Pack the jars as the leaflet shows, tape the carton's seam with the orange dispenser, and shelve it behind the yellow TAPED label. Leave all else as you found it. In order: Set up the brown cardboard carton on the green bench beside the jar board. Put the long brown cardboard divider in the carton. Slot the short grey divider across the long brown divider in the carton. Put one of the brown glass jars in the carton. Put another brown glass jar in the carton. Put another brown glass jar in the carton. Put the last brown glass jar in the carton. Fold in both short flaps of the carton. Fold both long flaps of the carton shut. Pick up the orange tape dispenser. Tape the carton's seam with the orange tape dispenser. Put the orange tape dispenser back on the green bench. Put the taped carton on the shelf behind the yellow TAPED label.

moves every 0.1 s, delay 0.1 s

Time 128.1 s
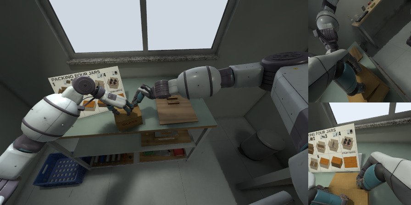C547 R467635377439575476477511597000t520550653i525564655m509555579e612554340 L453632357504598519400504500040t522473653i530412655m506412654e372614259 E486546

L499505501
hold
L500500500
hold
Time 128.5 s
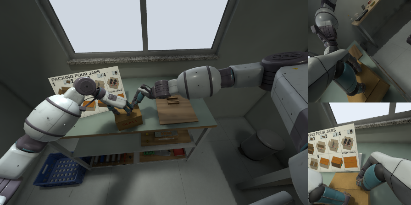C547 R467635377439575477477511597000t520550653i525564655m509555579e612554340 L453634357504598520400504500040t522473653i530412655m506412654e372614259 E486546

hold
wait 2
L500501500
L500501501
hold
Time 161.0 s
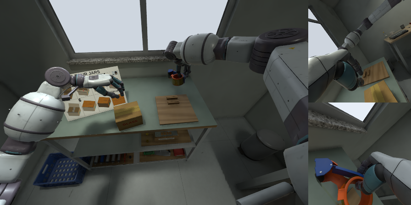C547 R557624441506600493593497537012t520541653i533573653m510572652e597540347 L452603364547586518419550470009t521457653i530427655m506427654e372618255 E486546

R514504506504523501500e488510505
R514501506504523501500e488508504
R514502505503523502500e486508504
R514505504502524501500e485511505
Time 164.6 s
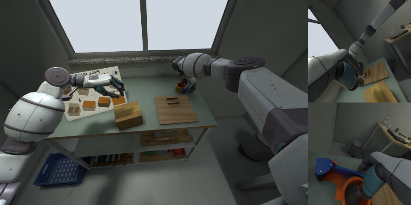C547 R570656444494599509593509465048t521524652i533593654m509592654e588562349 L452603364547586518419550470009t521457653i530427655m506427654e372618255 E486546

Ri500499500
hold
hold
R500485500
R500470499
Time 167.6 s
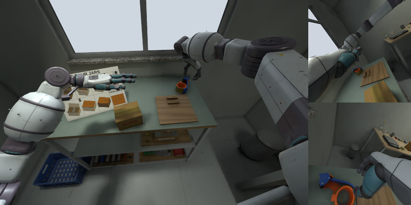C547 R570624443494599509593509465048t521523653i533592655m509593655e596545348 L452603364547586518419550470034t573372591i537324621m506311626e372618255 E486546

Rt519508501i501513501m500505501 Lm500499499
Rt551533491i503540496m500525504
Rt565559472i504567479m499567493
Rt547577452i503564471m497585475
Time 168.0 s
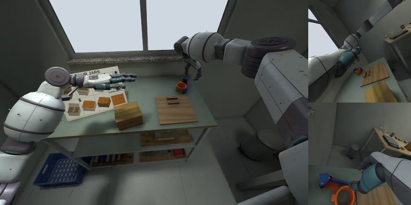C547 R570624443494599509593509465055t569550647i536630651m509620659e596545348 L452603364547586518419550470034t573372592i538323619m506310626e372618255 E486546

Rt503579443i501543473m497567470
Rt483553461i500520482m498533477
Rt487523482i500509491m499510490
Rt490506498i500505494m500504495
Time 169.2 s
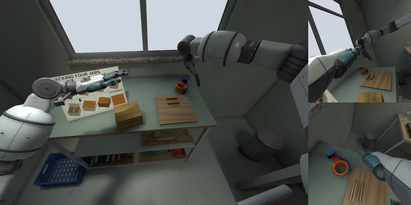C547 R544617418451586515587550501035t573628592i537677619m507689626e626543332 L451596355564575516452555432034t573372592i538323619m506311626e368621238 E486546

R461492458506484521500e534508473 L497498489486488485500
R461488460507484521500e530507474 L497497490486489486500
R461490459506484521500e526508475 L496500490485489486500
R460490460506484521500e523509476 L496500491485489486500
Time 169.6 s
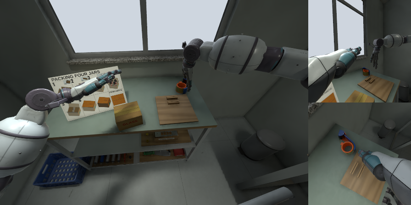C547 R529612402429570509570568521035t572628592i537677619m507689626e638546322 L450595351575564513473548417034t573372592i538323619m506311626e366623227 E486546

R461490461507484521500e521509478 L496500493485489486500
R461493460507484521500e518511481 L497503494484490486500
R462493460506485521500e515512483 L497503494483490487500
R461489461507485521500e511510486 L496499494483491487500
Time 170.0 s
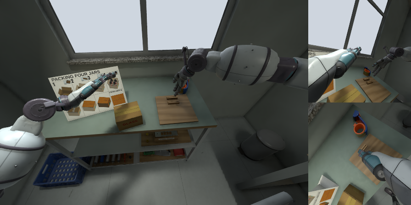C547 R509607383410543495537582543035t572628592i537677619m507689626e645550315 L449595348586549512497528404034t573372592i538323619m506311626e365623219 E486546

R460491460507484521500e507511490 L496502494483491487500
R458494459507484521500e503514495 L496504495483491487500
R458493461507485521500 L496503496483491487500
R458493461507485521500 L496504496482491488500
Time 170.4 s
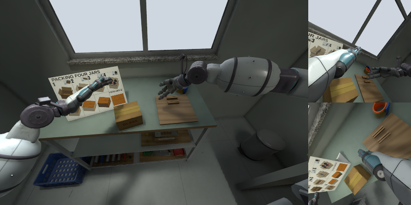C547 R494603367405521479506583555035t572628592i537677619m507689626e647556313 L448595346592536513512505401034t573372592i538323619m506311626e363623213 E486546

R460491463506485520500 L497504495482491488500
R474494475504490514500 L497504495482491488500
L497504495482491488500
R499499498 L497503495482491488500
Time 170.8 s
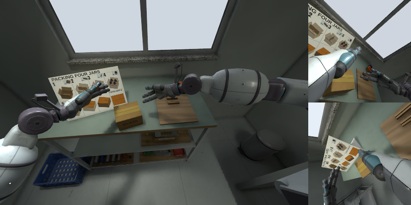C547 R483600356406505466482579559035t572628592i537677619m507689626e644562314 L447596344596522518523476406034t573372592i538323619m506311626e363622209 E486546

L497505495482491489500
R500500500 L497506496481491489500
L497505496481490489500
L497504496482490490500
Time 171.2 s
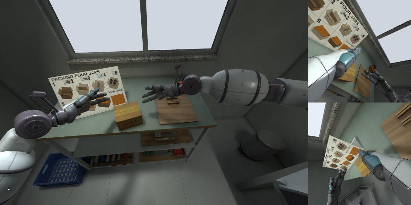C547 R483600356406504466482579559035t572628592i537677619m507689626e644562314 L445598342596511527529447420034t573372592i538323619m506311626e363623206 E486546

L498504495482490490500
L498505495482491489500
L498505496482491490500
L499503497488494494500
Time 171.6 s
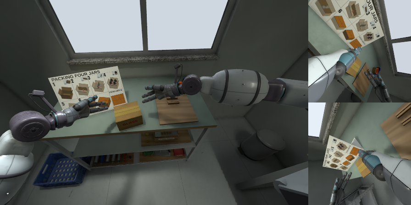C547 R483600356406504466482579559035t572628592i537677619m507689626e644562314 L444600341592505538528424441034t573372592i538323619m506311626e364623205 E486546

hold
hold
hold
hold
hold
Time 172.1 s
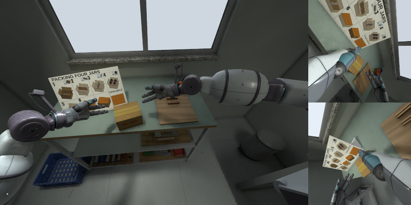C547 R483600356406504466482579559035t572628592i537677619m507689626e644562314 L444600341592505540528422445034t573372592i538323619m506311626e364623205 E486546

hold
R500500501
hold
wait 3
Re500508498
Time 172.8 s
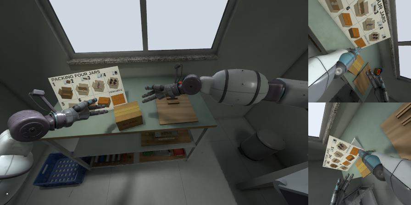C547 R483600356406504466482579559035t572628592i537677619m507689626e644562314 L444600341592505540528422445034t573372592i538323619m506311626e364623205 E486546

Re500516496
Re500520495 L501500501
Re499520494
Re499520494
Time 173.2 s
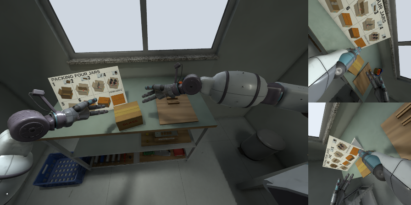C547 R483600356406504466482579559035t572628592i537677619m507689626e644569312 L444600341592505540528422445034t573372592i538323619m506311626e364623206 E486546

Re498520494
Re498522494
R499499500e497522493
Re496523493
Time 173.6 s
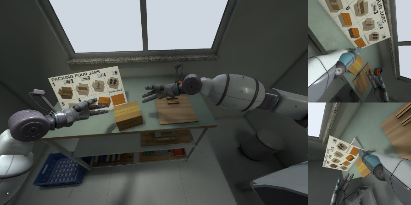C547 R483600356406504466482579559035t572628592i537677619m507689626e644578310 L444600341592505540528422445034t573372592i538323619m506311626e364623206 E486546

Re496523493
Re496524493
Re495525493
Re493525492
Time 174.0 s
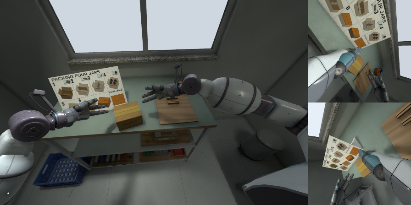C547 R483599356406504466482579559035t572628592i537677619m507689626e642588307 L444600341592505540528422445034t573372592i538323619m506311626e364623206 E486546

Re492527491
Re491528491
Re489529491
Re488530490
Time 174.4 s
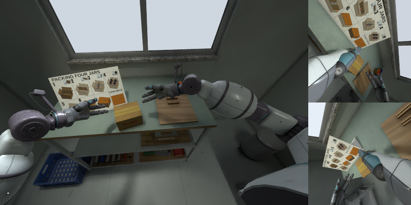C547 R483600356406504466482579559035t572628592i537677619m507689626e638599303 L444600341592505540528422445034t573372592i538323619m506311626e364623206 E486546

Re486530490
Re484532490
Re482532489
Re480532489
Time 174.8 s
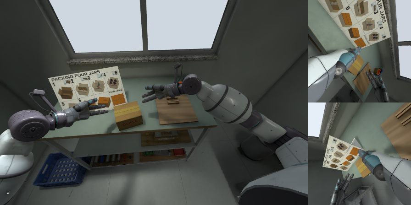C547 R483600356406504466482579559035t572628592i537677619m507689626e632612298 L444600341592505540528422445034t573372592i538323619m506311626e364623206 E486546

Re478532489
Re475533488
Re473532488
Re471531488
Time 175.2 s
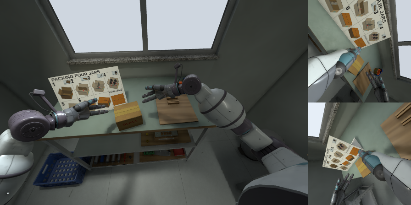C547 R483600356406504466482579559035t572628592i537677619m507689626e622626293 L444600341592505540528422445034t573372592i538323619m506311626e364623206 E486546

Re469531489
Re473524491
hold
hold
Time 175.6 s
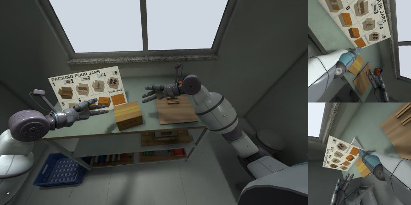C547 R483600356406504466482579559035t572628592i537677619m507689626e612635290 L444600341592505540528422445034t573372592i538323619m506311626e364623206 E486546

hold
hold
hold
R499517499 L501517499
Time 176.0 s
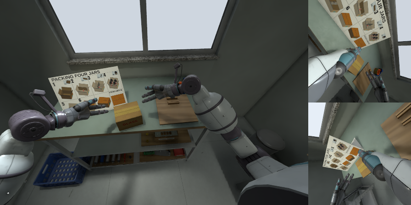C547 R483600356406504466482579559035t572628592i537677619m507689626e612635290 L444600341592505540528422445034t573372592i538323619m506311626e364623206 E486546

R498534498 L503533499500501499500
R498543497500501500500 L503543499
R498540497 L502540500
R498542498 L502541499500501500500
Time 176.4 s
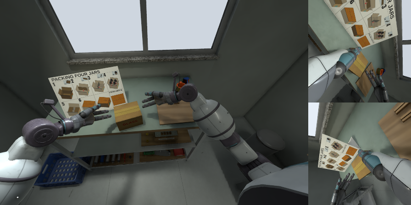C547 R482617355406504466482578560035t572628592i537677619m507689626e612639281 L445617341592504539527422444034t573372592i538323619m506311626e368628200 E486546

R498540499500501499500 L503539500
R493525498e493510488 L507525502
R488509497 L512508505
R486500496500501500500 L514500506
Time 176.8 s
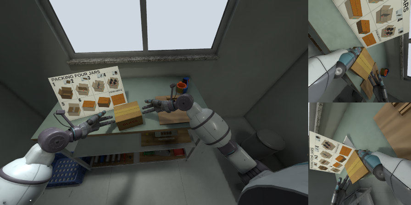C547 R480626354406505467483578560035t572628592i537677619m507689626e610643276 L448626341592504538526422444034t573372592i538323619m506311626e372631198 E486546

R487500496 L514500506
R487501495 L513500505
R486500495 L515500504
R485501494 L516501505
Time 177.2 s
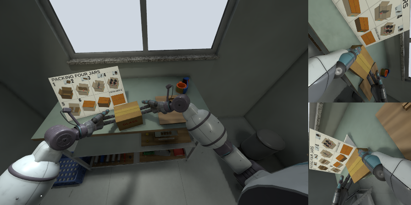C547 R475626353405507469486578561037t572628592i537678618m507694621e607644277 L452626344592506540529422445038t573372592i538322618m506306620e375634203 E486546

R483501494m499496505 L517501506i500501502
R481501494 L519501507i500502503
R480502493i500498503m499491511 L520502507i500502503
R483503494i501497504m499489514 L517502506i499504506m500508511
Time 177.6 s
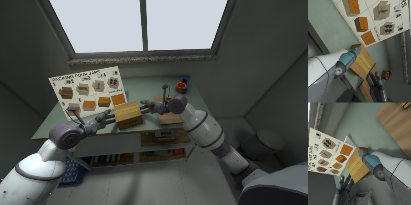C546 R471626352404511473491577563042t572628592i538683612m507698615e604645278 L456626345589511544535423447042t573372592i538317612m506302614e378637206 E486546

Ri501496506m499487517 L515502504i499507510m500510514
Ri500494508m499485519 Li499507510m500512515
Ri500493509 Li499511513m500514518
R488502495i500492510 Li499511513m500516519
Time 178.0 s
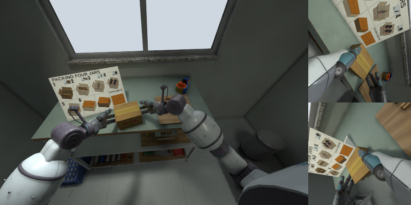C546 R471626352404513475494577564042t572628592i538682613m507697616e604645278 L456626346589512545537423448041t573372592i538317613m506302615e379638206 E486546

R487502494i500491511m499484519 L514502504i499511513
R485501494i500490512m498485518 L517500504i499511513m500516519
R483494493m498484519 L519494504m500517520
R482486492i500489513m499483520 L519486505i499511513m500519521
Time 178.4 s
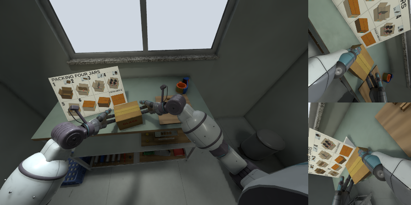C547 R470626352404514476495577563042t572628592i537682613m506697615e603645279 L456625346588513546538423449041t573372592i537318613m505303616e379638207 E486546

R483475491i501488514m500479523 L519475504i500514515
R485466489m501478525 L519466502i501515517m502523525
R486460489i503486516m501476527 L520459502i502516517m503523525
R486458492i503485517m501474528 L520456504m503525526
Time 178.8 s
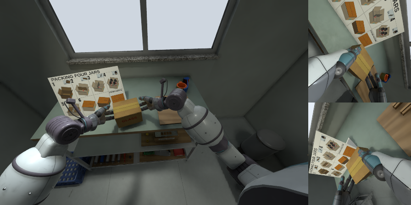C547 R470614352404514477497578563042t572628592i536683612m505698615e602643285 L457614347587514547538422451041t573372592i536318613m504303616e377636214 E486546

R485457496497490511500i503484518m502472529 L520455508505512490500i503516517m504526527
R484457499497490511500i503483518m501471529 L520456512505514490500i503516517m504527528
R484457502497491511500i503482519m501470530 L520456515i503517517m504528528
R485456505497491511500i502481519m501468531 L521456517505514489500m503530529
